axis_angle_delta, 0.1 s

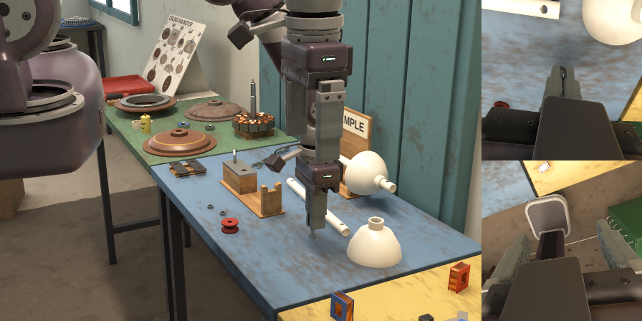R 397 -192 1133, 0 0 -100, 0 -100 0, 94. L 520 75 874, 0 0 -100, 0 -100 0, 6. Camera 125 -855 1368, 25 90 -35, 96 -27 -2

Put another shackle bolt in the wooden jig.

right position: 0.0 0.0 0.0; rotation: -0.25 -0.97 -0.02 0.1
left position: 0.0 0.2 3.6; rotation: 0.25 0.97 0.02 0.2; gripper: 0.0
